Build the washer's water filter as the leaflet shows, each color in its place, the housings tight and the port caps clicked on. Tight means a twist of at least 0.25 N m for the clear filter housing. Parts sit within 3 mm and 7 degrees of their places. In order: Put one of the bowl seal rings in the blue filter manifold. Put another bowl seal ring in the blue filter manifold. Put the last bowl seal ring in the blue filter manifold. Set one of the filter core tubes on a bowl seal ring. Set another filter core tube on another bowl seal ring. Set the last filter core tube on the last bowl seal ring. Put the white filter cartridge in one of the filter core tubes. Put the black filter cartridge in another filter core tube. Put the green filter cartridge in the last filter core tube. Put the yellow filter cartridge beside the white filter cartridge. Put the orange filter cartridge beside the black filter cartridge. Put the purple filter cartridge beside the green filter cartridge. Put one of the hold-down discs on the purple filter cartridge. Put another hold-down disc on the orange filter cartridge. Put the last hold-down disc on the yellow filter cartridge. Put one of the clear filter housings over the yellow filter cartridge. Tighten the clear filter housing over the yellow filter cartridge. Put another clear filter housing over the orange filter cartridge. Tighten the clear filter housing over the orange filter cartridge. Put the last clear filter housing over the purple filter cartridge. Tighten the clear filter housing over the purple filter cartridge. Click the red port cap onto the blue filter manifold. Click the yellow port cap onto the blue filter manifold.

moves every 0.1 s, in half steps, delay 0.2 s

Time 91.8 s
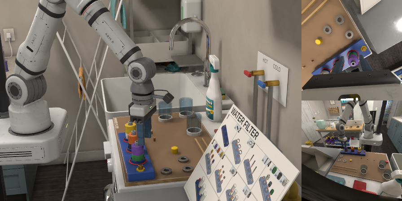C519 R494652575500600500465500406048e433535606

R533570490
R513574496
R502558500
R498536500
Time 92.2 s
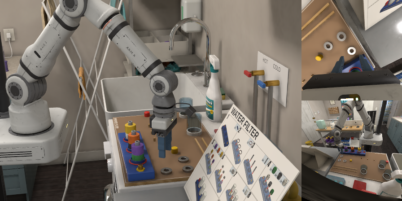C519 R505665571500600500465500406048e444545601

R498516500
hold
hold
hold
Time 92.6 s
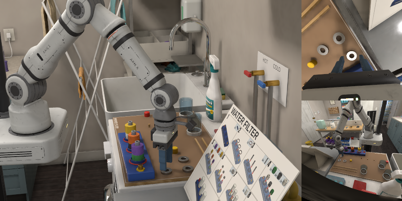C519 R505672571500600500465500406048e446548600

R500508500
R500518500
R500522500
R500520500
